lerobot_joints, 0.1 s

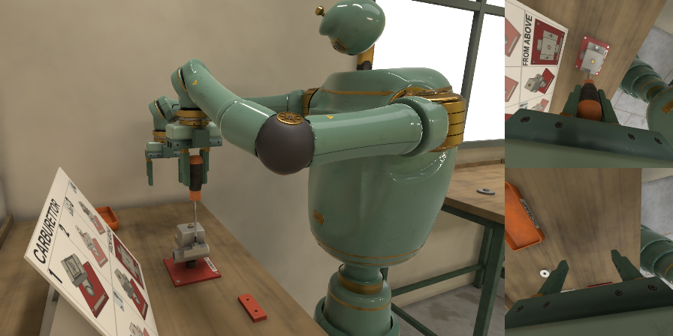R joints 88 43 -83 86 121 -112 -21, 533 -261 158, 1 0 -100, -98 -18 0, 80. L joints 88 14 -69 89 136 -140 -127, 476 40 240, 0 0 -100, -96 -29 0, 29. Torso joints 368. Base. Camera 549 777 444, -26 -94 -23, -97 26 3
{"right_j1.pos": 88.3, "right_j2.pos": 43.3, "right_j3.pos": -83.1, "right_j4.pos": 86.5, "right_j5.pos": 120.7, "right_j6.pos": -111.6, "right_j7.pos": -21.4, "right_grip.pos": 72, "left_j1.pos": 88.1, "left_j2.pos": 14.2, "left_j3.pos": -68.9, "left_j4.pos": 88.7, "left_j5.pos": 136.0, "left_j6.pos": -140.1, "left_j7.pos": -127.1, "left_grip.pos": 26, "t1.pos": 368.4, "forward.pos": 0.0, "left.pos": 0.0, "turn_left.pos": 0.0}

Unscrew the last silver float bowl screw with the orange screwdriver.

{"right_j1.pos": 88.3, "right_j2.pos": 43.4, "right_j3.pos": -83.1, "right_j4.pos": 86.5, "right_j5.pos": 120.6, "right_j6.pos": -111.6, "right_j7.pos": -21.4, "right_grip.pos": 72, "left_j1.pos": 87.4, "left_j2.pos": 14.4, "left_j3.pos": -68.8, "left_j4.pos": 89.1, "left_j5.pos": 135.3, "left_j6.pos": -139.9, "left_j7.pos": -127.3, "left_grip.pos": 0, "t1.pos": 368.4, "forward.pos": 0.1, "left.pos": 0.2, "turn_left.pos": 0.0}
